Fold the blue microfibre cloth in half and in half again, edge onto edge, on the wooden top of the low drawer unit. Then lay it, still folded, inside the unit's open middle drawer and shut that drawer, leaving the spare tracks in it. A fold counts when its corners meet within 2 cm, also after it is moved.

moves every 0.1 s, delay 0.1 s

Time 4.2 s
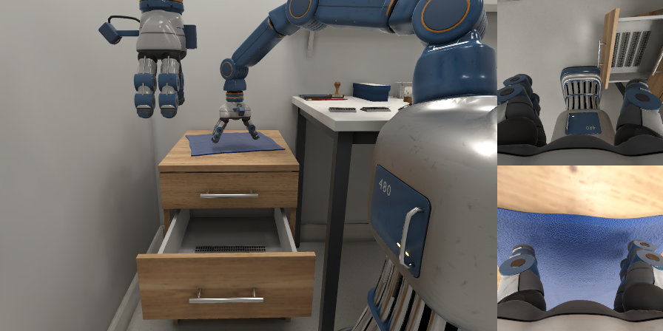C517 R484558519500600499403500474115t500428616i515570617m485570617e536465475 L466512370500600500497500600115t500572616i515429617m485429617e532427342

R500512501
R500507500
R500503500
hold
R500499500500499500500
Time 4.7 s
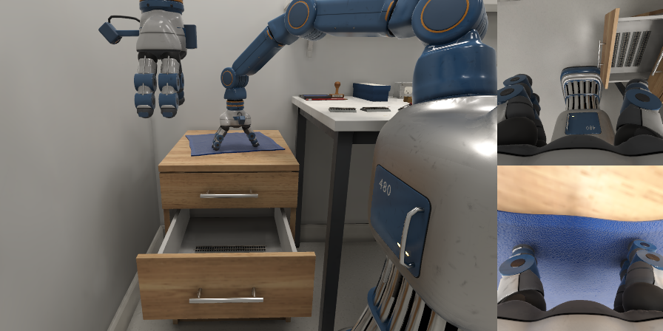C517 R484563519500600500403500474115t500428616i515570617m485570617e535471475 L466512370500600500497500600115t500572616i515429617m485429617e532427342

hold
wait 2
R501501500
R501501499
R500501497500501500500
R500501493
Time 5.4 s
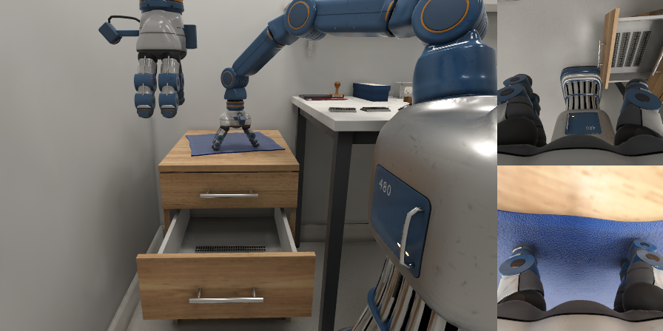C517 R484564519500600500404500474115t500428616i515571617m485571617e535471475 L466512370500600500497500600115t500572616i515429617m485429617e532428342

R499501485500503500500
R499501476500504500500
R499501469500505500500
R499501467500505500500
R499500467500505500500
